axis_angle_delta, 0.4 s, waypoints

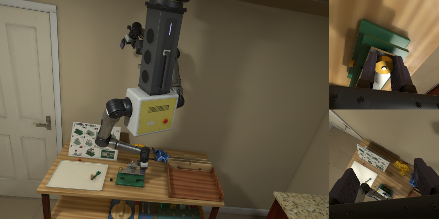R 450 -10 997, 58 4 -81, 14 -99 4, 94. L 28 -23 121, 0 0 -100, -94 34 0, 27. Base. Camera -1129 753 1315, 72 -55 -42, -54 -82 16

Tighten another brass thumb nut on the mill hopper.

right position: 0.0 0.0 0.0
left position: 0.0 0.1 0.0; rotation: 0.08 -0.13 -0.99 1.3; gripper: 3.8
base: 0.0 0.0 0.0
